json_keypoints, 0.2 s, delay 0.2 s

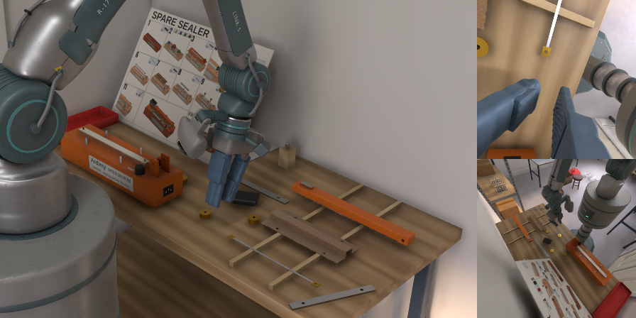R 431 2 87, -27 -2 -96, -95 -12 27, 20. Base. Camera -418 -1043 895, 58 67 -47, 77 -64 4
{"arm": {"points": [463.3, 5.2, 202.3, 449.5, 4.6, 81.5, 411.7, -0.2, 92.3]}, "base": [0.0, 0.0, 0.000]}

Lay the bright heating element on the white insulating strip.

{"arm": {"points": [465.8, -35.6, 162.4, 452.4, -37.2, 41.5, 414.6, -42.0, 52.2]}, "base": [0.0, 0.1, 0.000]}
